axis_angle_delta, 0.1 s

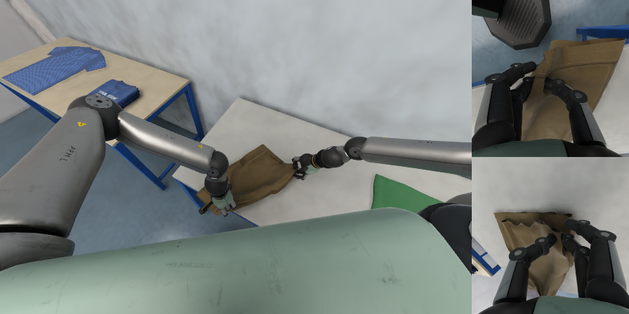R 446 -352 876, 35 19 -92, -80 -45 -40, 0, tips 0 1 140, 23 31 146, 0 14 151, -23 31 147. L 321 18 871, 1 -1 -100, 85 53 0, 0, tips 0 -7 138, 23 -31 147, 0 -20 150, -23 -31 147. Base. Head -8 58. Camera 123 -13 1564, 52 -7 -85, -14 -99 0

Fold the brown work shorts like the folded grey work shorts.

right position: 0.6 0.4 2.0; rotation: -0.52 0.83 0.20 1.1; thumb: 0.0 1.7 -1.2; index: 0.0 0.0 0.1; middle: 0.0 -3.0 -1.4; ring: 0.0 0.0 0.0
left position: 0.6 0.3 1.3; rotation: 0.76 -0.65 0.05 0.6; thumb: 0.0 -1.4 -1.1; index: 0.0 -0.1 0.0; middle: 0.0 2.8 -1.1; ring: 0.0 0.0 0.0
base: 0.0 0.0 0.0
